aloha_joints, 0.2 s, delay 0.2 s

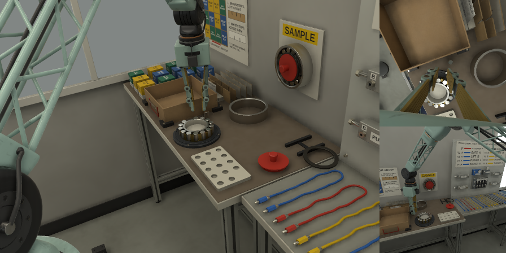R joints -46 51 86 0 43 -16, 639 643 79, -1 0 -100, 88 -47 -1, 30. Torso joints 153. Camera 197 -420 646, 30 81 -50, 91 -40 -11
[-0.811, 0.895, 1.501, 0.006, 0.752, -0.279, 0.17, 0.153]

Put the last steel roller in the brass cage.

[-0.800, 0.924, 1.434, 0.005, 0.784, -0.593, 0.18, 0.153]
